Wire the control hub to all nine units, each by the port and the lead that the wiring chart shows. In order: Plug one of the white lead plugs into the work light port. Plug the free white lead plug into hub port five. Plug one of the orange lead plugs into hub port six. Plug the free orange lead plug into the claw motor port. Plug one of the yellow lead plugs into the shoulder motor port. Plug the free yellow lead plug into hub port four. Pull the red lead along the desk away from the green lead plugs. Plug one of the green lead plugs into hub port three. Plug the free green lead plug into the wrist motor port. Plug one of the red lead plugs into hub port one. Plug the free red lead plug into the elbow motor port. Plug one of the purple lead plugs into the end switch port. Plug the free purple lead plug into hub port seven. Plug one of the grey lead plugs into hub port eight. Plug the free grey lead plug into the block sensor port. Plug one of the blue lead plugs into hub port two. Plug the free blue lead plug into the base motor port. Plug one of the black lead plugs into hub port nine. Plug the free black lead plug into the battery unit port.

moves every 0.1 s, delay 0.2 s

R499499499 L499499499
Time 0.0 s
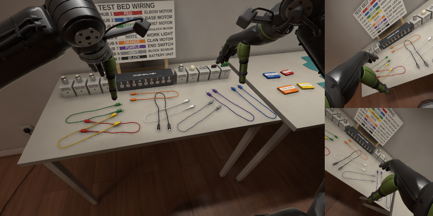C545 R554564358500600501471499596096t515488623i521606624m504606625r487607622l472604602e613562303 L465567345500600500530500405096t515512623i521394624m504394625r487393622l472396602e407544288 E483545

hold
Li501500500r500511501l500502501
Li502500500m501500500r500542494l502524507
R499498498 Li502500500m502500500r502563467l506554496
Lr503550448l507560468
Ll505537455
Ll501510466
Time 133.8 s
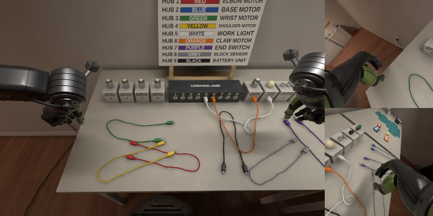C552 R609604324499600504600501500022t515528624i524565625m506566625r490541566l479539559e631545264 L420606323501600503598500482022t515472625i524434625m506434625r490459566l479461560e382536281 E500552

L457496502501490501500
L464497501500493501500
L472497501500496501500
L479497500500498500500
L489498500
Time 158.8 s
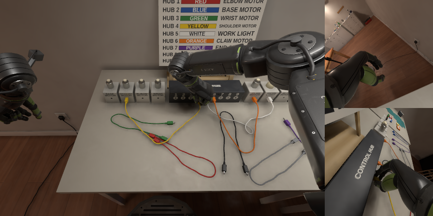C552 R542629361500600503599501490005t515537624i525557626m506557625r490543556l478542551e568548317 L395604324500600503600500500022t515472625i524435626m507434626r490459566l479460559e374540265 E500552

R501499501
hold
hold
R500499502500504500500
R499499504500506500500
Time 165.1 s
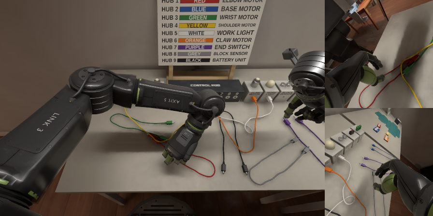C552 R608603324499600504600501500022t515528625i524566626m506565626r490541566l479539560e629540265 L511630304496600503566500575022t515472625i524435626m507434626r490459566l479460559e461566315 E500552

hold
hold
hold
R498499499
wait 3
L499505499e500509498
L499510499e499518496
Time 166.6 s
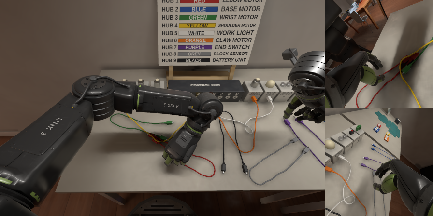C552 R608604324499600504600501500022t515528625i524566626m506565626r490541566l479539560e629540265 L511634304496600503566501575022t515472625i524435626m507434626r490459566l479460559e461571314 E500552

Lt500495500i500506500m500506500
L499501499t500495500i500506500m500506500
Lt500495500i500506500m500506500
Lt500495500i500507500m500506500
Lt500495500i500507500m500506500
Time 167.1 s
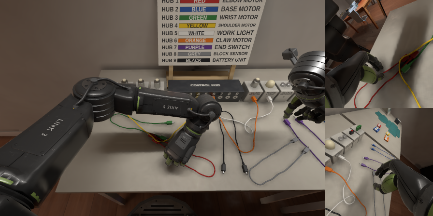C552 R608604324499600504600501500022t515528625i524566626m506565626r490541566l479539560e629540265 L511636304497600503566500575006t515464625i524443626m506443626r490459566l479460559e460573314 E500552

R499498499 L500499499t500495500i500507499m500506500
L503499495t500494500m500506500
L507499490t500493500e508509496
L508500484500498500500i499500500m500502499e506516494
L506500481500495500500t500491497i498504499m500505498e503514495
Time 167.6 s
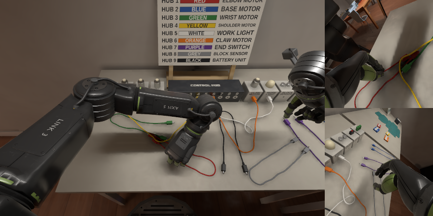C552 R608603324499600504600501500022t515528625i524566626m506565626r490541566l479539560e629540265 L512636303497600503566500575000t515459626i524451625m506451626r490459566l479460559e462574313 E500552

L501500482500489500500t500486495i498507497m499507496r500500497l500500498
L495500486500484500500t501485495i498509497m499508496
L492500489500482500500t501484494r500500497l501500497
L491500491500482500500r500500497
L491500492499482500500l501499498e479501502
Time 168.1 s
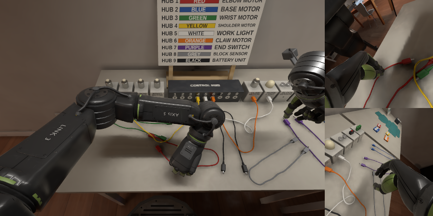C552 R608604324499600504600501500022t515528625i524566626m506565626r490541566l479539560e629540265 L513636295496600502551500586000t515458626i525453625m507452626r490459563l479460557e457579313 E500552

L490500492499482500500r500500497l500500498e478499502
L490500493500482500500l500500498e477502500
L490500493500484500500r500499497l500500498
L491500494500487500500l500499498
L492500495500491500500r500499497l500499498
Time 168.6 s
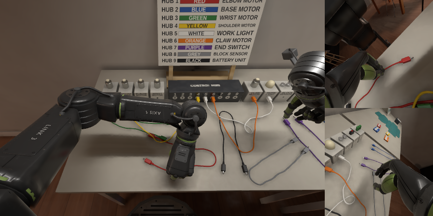C552 R608604324499600504600501500022t515528625i524566626m506565626r490541566l479539560e629540265 L509636291496600501519500598000t515458625i525453625m507452626r490459560l479460554e445581313 E500552

L495500497500495500500
Lr500499498l500499499
R499499499
Lt501484495r499499499
hold
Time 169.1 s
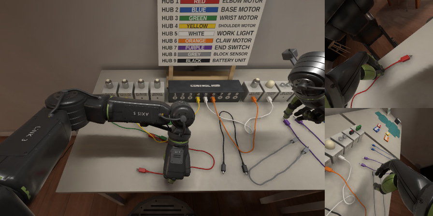C552 R608604324499600504600501500022t515528625i524566626m506565626r490541566l479539560e629540265 L506636289496600500507500600000t515458625i524454624m507452626r490458556l478458551e441581313 E500552

Li497505498
hold
Lt501489496i498502499m499504497r500500501l500500501
Lt500501499i500494501m500494499r500501504
Lt500512499i501486501m500483501r500502508l501503505
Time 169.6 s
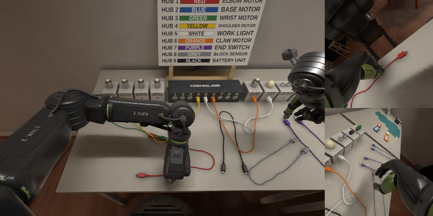C552 R608604324499600504600501500022t515528625i524566626m506565626r490541566l479539560e629540265 L506636289496600500507500600000t515457626i524453625m507452626r490457556l478458551e441581313 E500552

Lt501511499i500486501m500485500r500501505l501502504
Lt501513499i501481499m499489499
Lt500507500i499483499m499496499r500500502l500500502
Li499486499
L499499499t500501500i499491500r500500502l500500502
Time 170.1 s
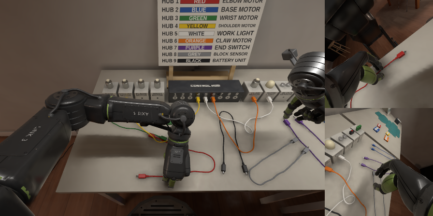C552 R608604324499600504600501500022t515528625i524566626m506565626r490541566l479539560e629540265 L506636289495600500508500600018t515470624i524439624m507435625r490459562l478460556e441581313 E500552

Li500496501r500500502
Li501504502l501500502
Li501507501r500501501
L499498500i501506501
L499493500
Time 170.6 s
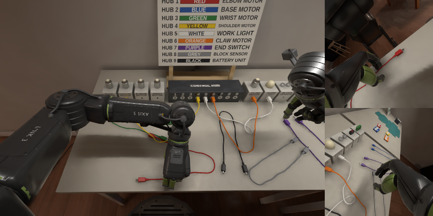C552 R608604324499600504600501500022t515528625i524566626m506565626r490541566l479539560e629540265 L506636289495600500508500600024t515472624i523430625m506434625r490459566l479461559e441581313 E500552

L499487499
L499482499
L499479499
L499477499
L499476499
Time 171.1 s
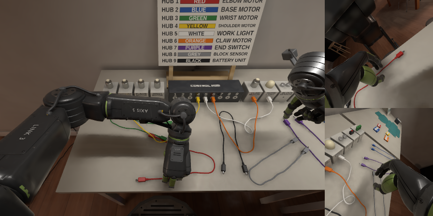C552 R608604324499600504600501500022t515528625i524566626m506565626r490541566l479539560e629540265 L506629289496600500508500600022t515472624i524434626m506434625r490460566l479461559e441578314 E500552

L499478499
L499482499
L499489499
hold
L499499499
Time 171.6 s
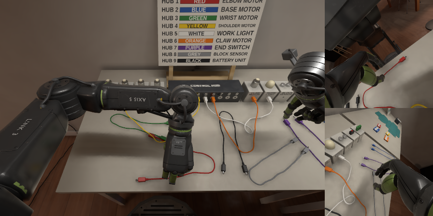C552 R608604324499600504600501500022t515528625i524566626m506565626r490541566l479539560e629540265 L506619289496600500508500600022t515472624i524434626m506434625r490460566l479461559e441573315 E500552

L499499499
hold
L499494499
L499487499
L499483499
L499482499
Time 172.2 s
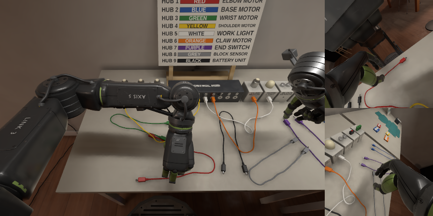C552 R608604324499600504600501500022t515528625i524566626m506565626r490541566l479539560e629540265 L506616289496600500508500600022t515472624i524434626m506434625r490460566l479461559e441571316 E500552

L499487499
hold
hold
hold
B500497500
B500491500
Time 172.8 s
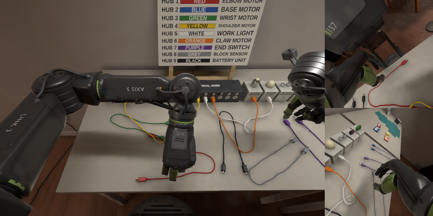C552 R608604324499600504600501500022t515528625i524566626m506565626r490541566l479539560e629540265 L506611289496600500508500600022t515472624i524434626m506434625r490460566l479461559e441568316 E500552

B500483500
L502499499 B500475500
B500468500
B500461500
B500455500
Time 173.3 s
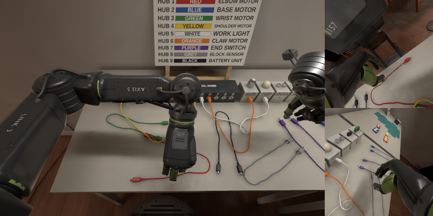C552 R609604324500600504600500500022t515528625i524566626m506565626r490541566l479539560e633540265 L507611289496600500508500600022t515472624i524434626m506434625r490460566l479461559e444568316 E500552

B500451500
B500447500
B500444500
B500443500
B500443500
